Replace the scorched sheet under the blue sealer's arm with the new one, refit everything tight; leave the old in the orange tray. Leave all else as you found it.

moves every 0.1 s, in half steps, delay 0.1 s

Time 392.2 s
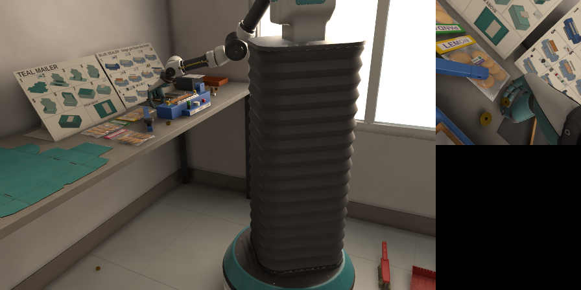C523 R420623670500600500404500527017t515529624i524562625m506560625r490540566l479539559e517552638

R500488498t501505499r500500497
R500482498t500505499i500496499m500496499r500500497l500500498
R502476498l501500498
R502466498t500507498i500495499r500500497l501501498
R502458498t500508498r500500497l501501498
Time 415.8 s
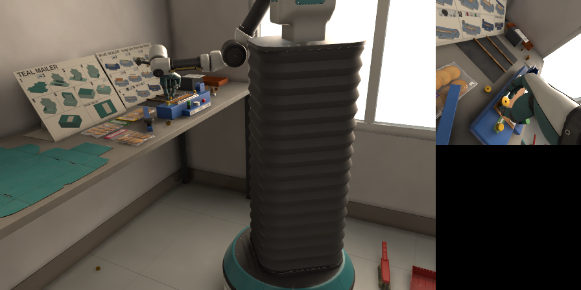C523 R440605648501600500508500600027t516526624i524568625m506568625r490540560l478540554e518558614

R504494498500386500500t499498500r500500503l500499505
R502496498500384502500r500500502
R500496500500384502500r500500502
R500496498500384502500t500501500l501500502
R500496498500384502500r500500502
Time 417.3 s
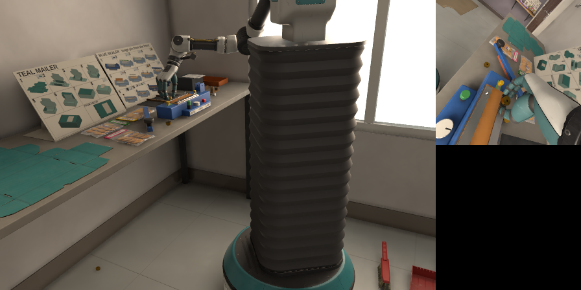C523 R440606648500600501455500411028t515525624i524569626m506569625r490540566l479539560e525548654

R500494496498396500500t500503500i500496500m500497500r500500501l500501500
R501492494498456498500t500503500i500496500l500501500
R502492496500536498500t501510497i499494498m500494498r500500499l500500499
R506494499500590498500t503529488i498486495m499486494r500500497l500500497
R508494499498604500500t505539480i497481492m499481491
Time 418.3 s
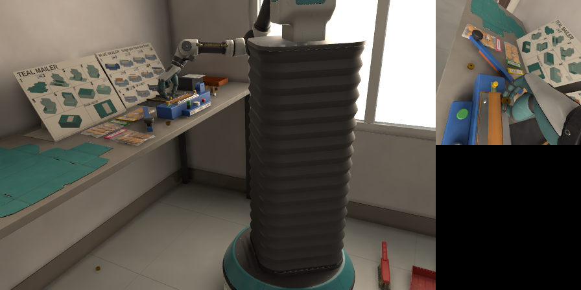C523 R440605648500600500407500464013t513535623i524562625m506563625r490540561l479540555e542554653

R498494498500600502500t505515495i498491497m500491496r500501497l500500498
R500494498500606500500t505511497i498493498m500493497r500501497l500501498
R500496498502612500500t504506498i499496498m500496498l500501498
R500496498502614500500t502504499i499496499r500501498
R498496498502616500500l500501499
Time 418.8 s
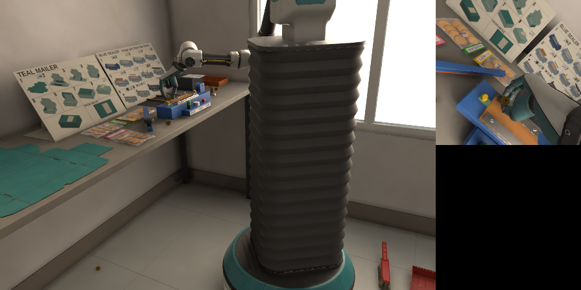C523 R440605648500600499414500551015t516533623i524563625m506563624r490541557l478541552e542563631

R498496498502618498500t501509498i498492498m500494498r499501499
R500496498502618498500t501515495i498490497m500493497r499501500
R500496498502616498500i498491497m500494498
R500496498502616498500t501507498i499496499m500498499
R502496500502614498500t500499500i500501500m500501500r501500500
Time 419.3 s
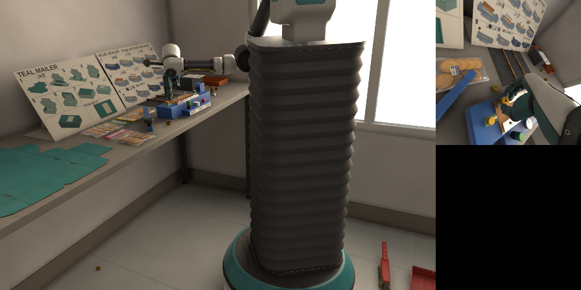C523 R440605647500600500497500600014t516532624i524562625m506561624r490542556l478542551e521560615

R502496500502560500500t501497500i500503500m500503500
R502496498500474500500t501496500i500505500m500505500
R504496498500410500500t501496500i500505500m500505500
R504494498500388500500t500497500i500505500r500499500
R502494498500384502500t499498500m500503501r500498503l500500503
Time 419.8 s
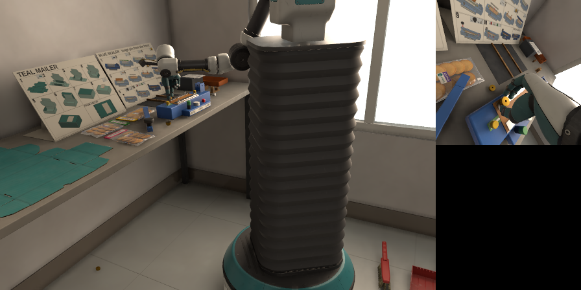C523 R440605648501600500478500598025t516527624i524568625m506567624r491542556l478542551e526562616

R500496498500384502500t499498500r499498506l500498505
R500496498500382502500l501497505
R500496498500382502500m500501500l501498504
R498496498500384502500r500500502l500500502
R498496496498388502500r500500502l500500502
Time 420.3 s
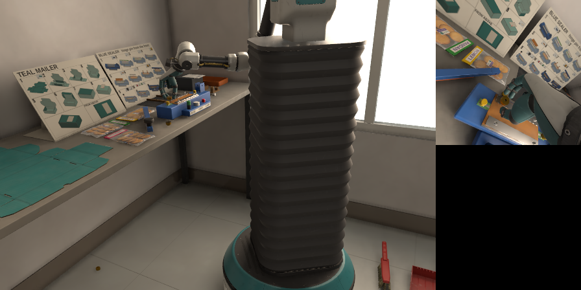C523 R440605648501600501406501535029t515525624i524569625m506569625r490540563l479539557e543563635

R498494496498390502500r500500502l500500502
R500492496498398502500r500500502
R500494498498402502500r500500502
R498494498498404502500
R498494498498404502500
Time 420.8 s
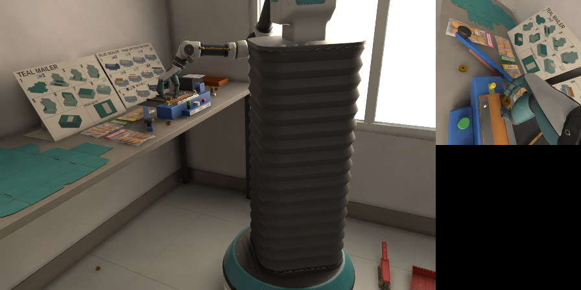C523 R440606648500600501413501450029t515525624i524569625m506569625r490540566l478539559e539553654

R498494498498400500500
R498494498498398500500
R498492498498394500500t500503500i500496500m501496500
R500494496498392500500
R501492494496428500500i500496500
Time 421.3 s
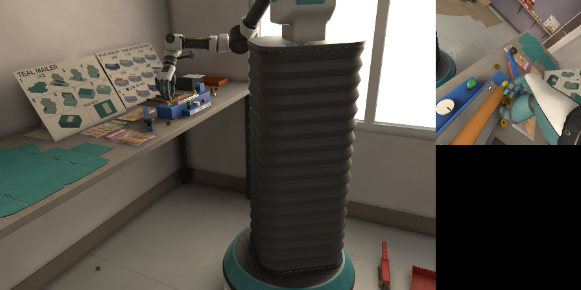C523 R440606648500600501483501401025t515527624i524567625m507566625r490540566l478539559e516546650

R501492494498506500500t500503500i500496500m500496500
R502494498500572500500
R508496499500602500500t500503500i500497500
R506494499498606502500t500499500i499500500m499500500
R502496496498602502500t500508498i499495499m499495498r500501499l501500499
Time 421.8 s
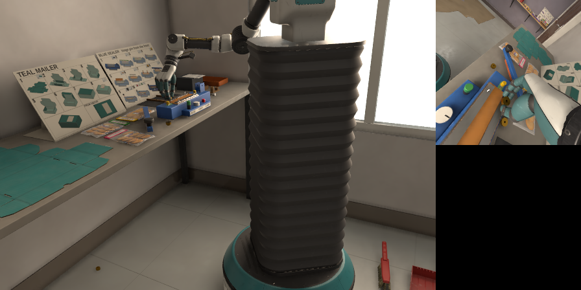C523 R440605648500600500440501420019t516530624i524563625m507565626r490540566l478539559e530549656

R498496496500598502500t502519494i498490497m499489496r500500497l501500497
R498496496500598502500t503529488i498484494m499483493
R498496498500596502500t502522491i498488495m500486494r500500497
R500496500500596502500t501521492m500486494r500500497l500500498
R500496500502602500500t500518493i498489496l500500498
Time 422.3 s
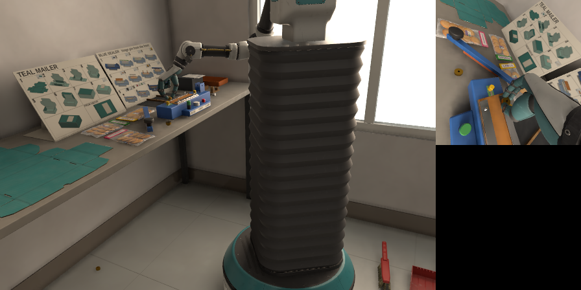C523 R440605647500600499400500490012t517535623i523561625m506563625r490540562l479539556e544558647

R500498502502608500500t500516494i499490497m499488495r500500497l500501498
R500498502502614500500t499512496i499491498m499489496r500500497l501501498
R504504500502616498500t501508497i500497499m500493497l500501498
R504504500502614498500t500504499i500499500m500496499r500501497l500501498
R504504500500614496500t500501500i500501500m500497499l500501498
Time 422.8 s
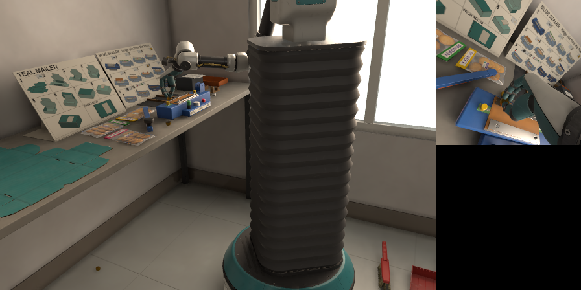C523 R439604648499600500435499576006t516537622i523557624m506560624r490540558l479541553e536564624

R504504500500616496500t499498501i500502501m500499500
R504506498500616496500i500503501r500501500
R504506498500616498500t499496501i500504501m500501500r500500502l500500501
R504506498500602498500t500493501i500507501m500504500r500499506l501498505
R504504498500562496500t500491502i500508501m500506501l501498507
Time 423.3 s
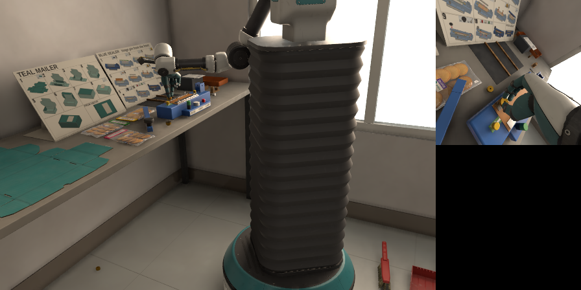C523 R440604648499600500526500597010t514536622i523560625m506561624r490540559l479541553e514556614

R502504496500524496500t501491502
R502504496t501490503r500500502l500500504
Rt502489503r500500502l500500502
R502506496498496498500t502486503i500502500m500502500r500500502
R501506494498466498500t502483502i500504500m500504500r500500502
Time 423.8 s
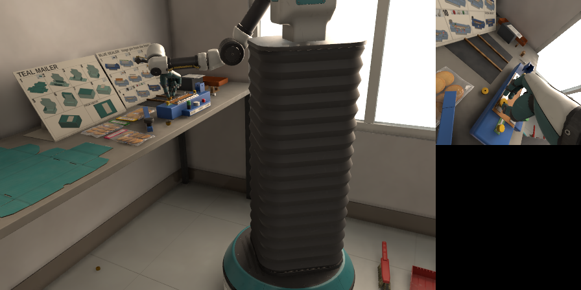C523 R440604648500600501536499593019t515532623i523566625m506566625r490540564l479539559e511554613

R501508494498426500500t502483502
R502498498500396500500t500497500
R504494500500386500500t499504499
R504494500500384500500t499507499
R502496500500384502500
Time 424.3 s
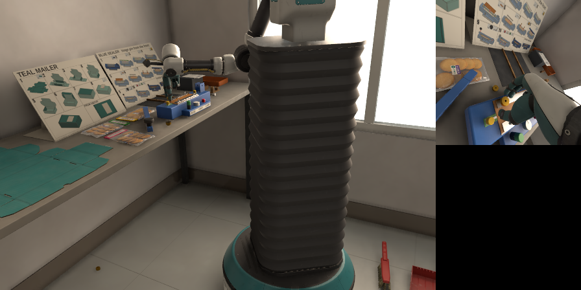C523 R440605648501600500457500590033t515522624i523570625m506570625r490540566l479539560e531563619

R500496498500384502500
R500496498500384502500
R500496498500384502500
R500496498498386502500
R500494498498392500500
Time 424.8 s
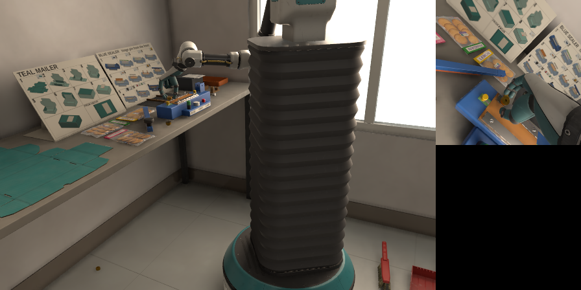C523 R440605648500600501401500514031t515524624i523570625m506570625r490540566l479539560e544561641

R500494498498398500500
R500496498498402500500
R498494500498404502500
R498494500498404502500
R498494500498400500500
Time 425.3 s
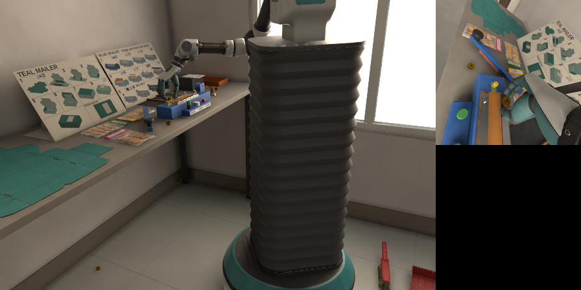C523 R440606648500600501423501436031t515524624i523570625m506570625r490540566l479539560e536551656

R498492498498396500500m500499500
R498492498498394500500t500504500i500496500m500495500
R498494496498390500500
R501492494498434500500t500504500m500495500
R500490496498514500500t499504500i500496500m500499500
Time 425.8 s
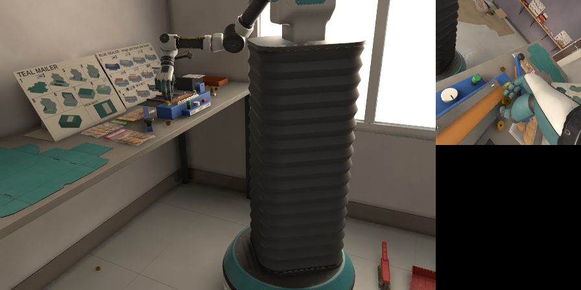C523 R439606647499600500494500400023t516528624i523566625m506565625r490540566l479539560e512544648

R504494500500578498500t500502499i500499500m500498499
R506494501498602500500t501516495i499492498m500491497r500501499l500500498
R504492496498604502500t500505499i500498499m500497499r500501500l500499500
R502494496498600502500t502517494i499491497m499491496r500501498l500500498
R500494496500598502500t504529488i498485495m499484492r500500497l500500497
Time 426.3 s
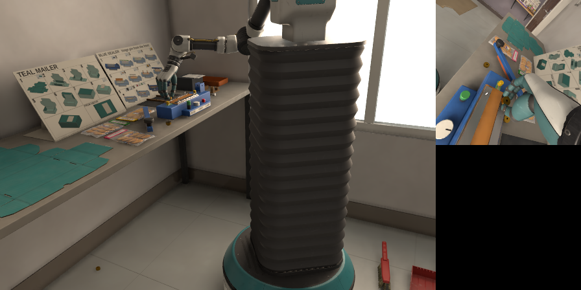C523 R440605648500600500427501432016t514533623i523563625m506564625r490541565l479539559e534550656

R500494496500598502500t505530486i498484494m499482491l501500497
R498494498500598502500t504528488i498485495m499483492r499500497l501501497
R498496500500598502500t503525490i498487496r499500497l501501498
R500502500500604500500t501519492i499493498m500488495l500500498
R502504500502608498500t501513495i499496499m501491497r500501497l500500498
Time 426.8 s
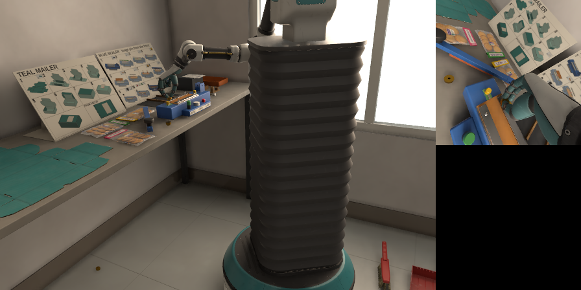C523 R440604647499600499400499510005t517539622i523557624m505561624r490540560l479540554e544560643

R502504502502614498500t500507497i500499499m501494498l500500498
R502504500502616498500t499502499i500502500m500496499r500501497l500501498
R502504500500616496500t498499500i500503501m500498499l500501498
R502504500500614496500t498498501i500504502m500499500r500501498
R502504498500614496500t499497501i500503501r500501500l500501500
